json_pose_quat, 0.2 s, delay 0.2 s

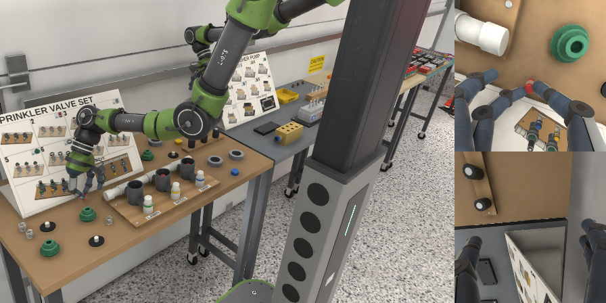R 643 -223 171, 0 0 -100, 100 0 0, 126, tips 0 -75 146, 12 74 147, -12 74 147. L 480 437 41, 1 -5 -100, -26 97 -5, 25, tips 0 11 145, 12 -49 147, -12 -12 147. Camera -433 893 792, 55 -67 -50, -73 -67 11
{"right": {"position": [0.643, -0.223, 0.171], "rotation": [0.001, -0.707, -0.707, 0.001], "gripper": 0.126, "thumb": [0.000, -0.075, 0.146], "index": [0.012, 0.074, 0.147], "middle": [-0.012, 0.074, 0.147]}, "left": {"position": [0.480, 0.437, 0.041], "rotation": [0.002, -0.129, 0.991, -0.026], "gripper": 0.025, "thumb": [0.000, 0.011, 0.145], "index": [0.012, -0.049, 0.147], "middle": [-0.012, -0.012, 0.147]}}

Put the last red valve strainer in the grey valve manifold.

{"right": {"rotation": [0.000, -0.707, -0.707, 0.000]}, "left": {"position": [0.477, 0.435, 0.088], "gripper": 0.010, "thumb": [0.000, 0.008, 0.144], "middle": [-0.012, -0.007, 0.145]}}
